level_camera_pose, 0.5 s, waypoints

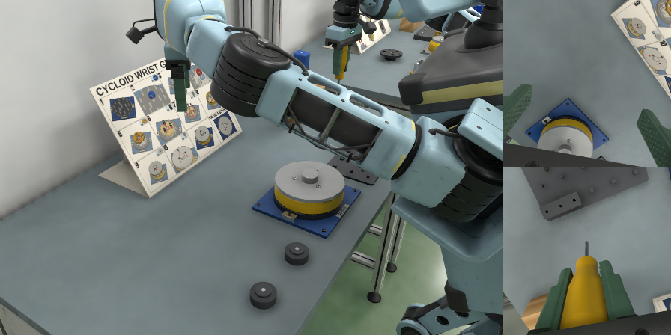R 245 453 1208, -1 100 0, -66 -1 -75, 27. L -146 388 889, 0 100 0, -7 0 100, 110. Base. Camera 688, 0 54 84, 100 0 0
R561613552499600500434499425027 L464597472500600500493500600110 B500500500

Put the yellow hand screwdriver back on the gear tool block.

R569613585499600501403499476000
